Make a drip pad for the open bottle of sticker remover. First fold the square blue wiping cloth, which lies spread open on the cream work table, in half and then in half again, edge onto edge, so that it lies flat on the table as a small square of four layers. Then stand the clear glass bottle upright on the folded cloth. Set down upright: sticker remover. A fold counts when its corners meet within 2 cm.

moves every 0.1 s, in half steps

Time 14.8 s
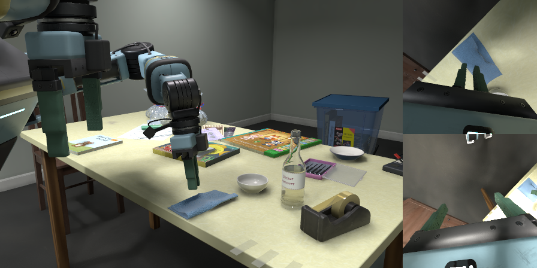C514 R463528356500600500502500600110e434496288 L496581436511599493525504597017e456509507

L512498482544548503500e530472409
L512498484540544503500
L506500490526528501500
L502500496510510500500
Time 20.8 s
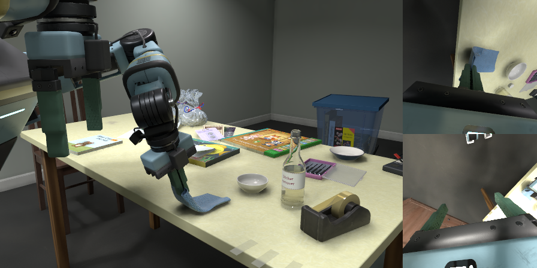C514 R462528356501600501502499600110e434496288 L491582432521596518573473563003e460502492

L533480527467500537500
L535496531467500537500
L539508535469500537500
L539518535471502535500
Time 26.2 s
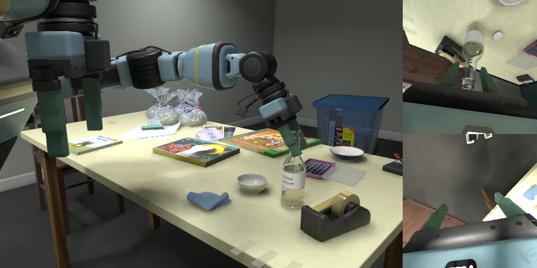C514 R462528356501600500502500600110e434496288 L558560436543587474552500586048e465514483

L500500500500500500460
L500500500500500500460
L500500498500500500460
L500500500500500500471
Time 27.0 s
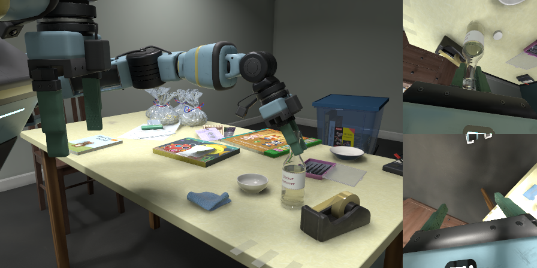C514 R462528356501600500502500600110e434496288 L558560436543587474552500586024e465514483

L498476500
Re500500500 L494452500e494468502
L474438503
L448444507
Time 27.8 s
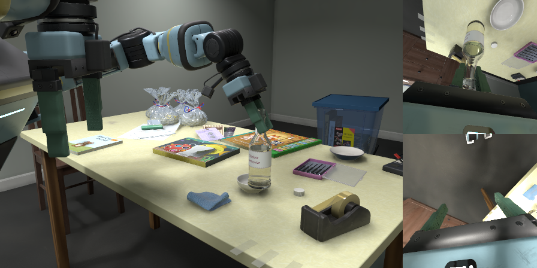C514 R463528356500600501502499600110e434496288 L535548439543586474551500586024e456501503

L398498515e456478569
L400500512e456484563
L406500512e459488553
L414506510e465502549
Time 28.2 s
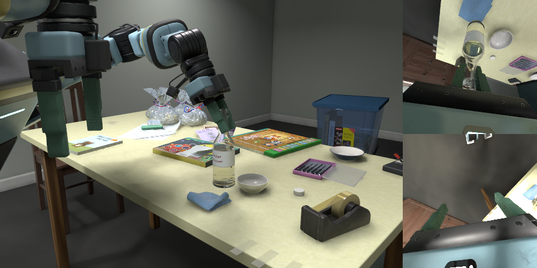C514 R462528356500600501502499600110e434496288 L515548442543586474551500586024e446497517

L438522508e481520536
L464538505e495532524
L486544502e502526510
L496540500e504516502
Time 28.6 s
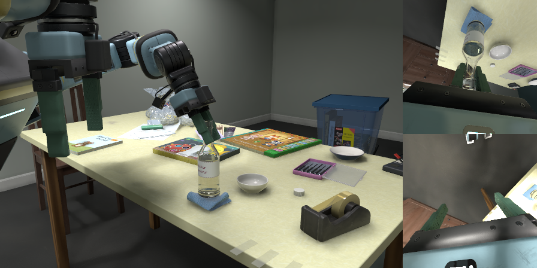C514 R463528357500600500502500600110e434496288 L508556442543587474551500586024e444502522

L500532500
L500526500
L500514500
L498510502
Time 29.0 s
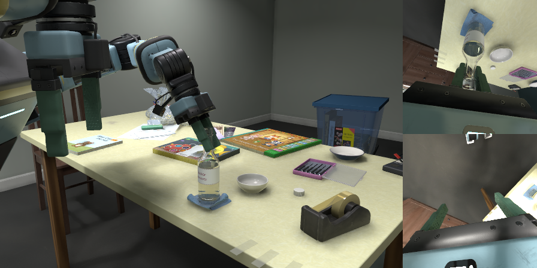C514 R462528356501600500502500600110e434496288 L508559442543586474552500586024e445504522

hold
hold
L500512500502500502534
hold
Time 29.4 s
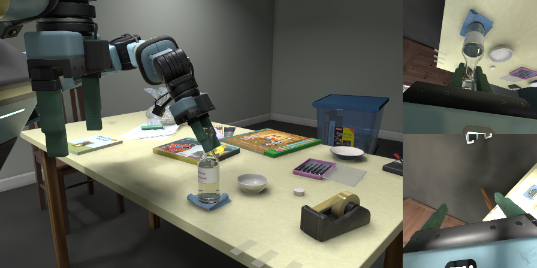C514 R462528356501600500502500600110e434496288 L508560442543587475552500586034e445504522

hold
hold
hold
hold
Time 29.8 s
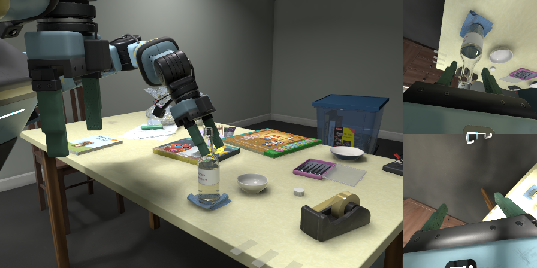C514 R462528356501600500502500600110e434496288 L508561442543587475552500586058e445504522

L500498502
L492482506
L482464510
L474448515
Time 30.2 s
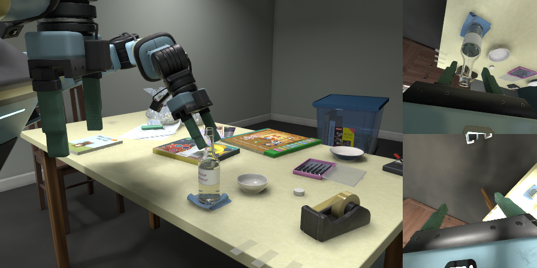C514 R462528356501600500502500600110e434496288 L505556444543587475552500586058e443503524

L468438517
L468428519
L468424519e475488521
L472434517e482498516
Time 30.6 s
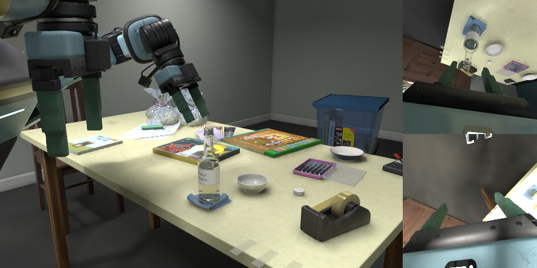C514 R462528356501600500502500600110e434496288 L499540448543587474552500586058e437499528

L478448513e490506512
L488472506e496508508
L496490502
hold
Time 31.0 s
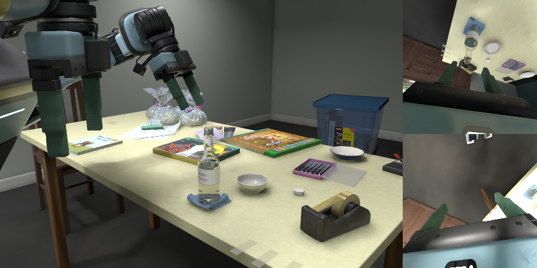C514 R462528356501600500502500600110e434496288 L496535449543587475551500586058e436500530

hold
hold
hold
hold
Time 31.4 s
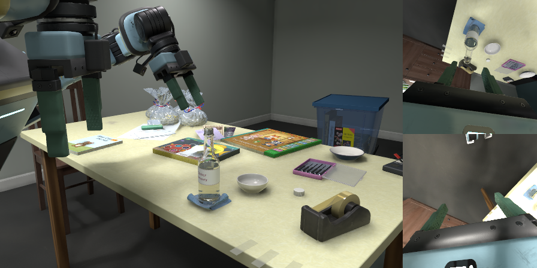C514 R462528356501600500502500600110e434496288 L496535449543587475551500586058e436500530

hold
hold
hold
hold
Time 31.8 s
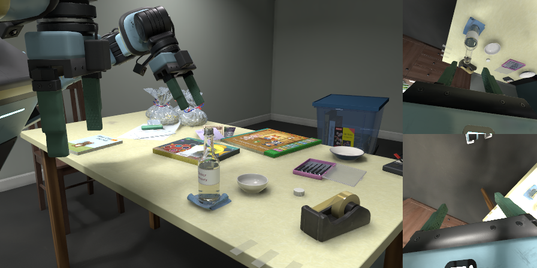C514 R462528356501600500502500600110e434496288 L496535449543587475551500586058e436500530

done
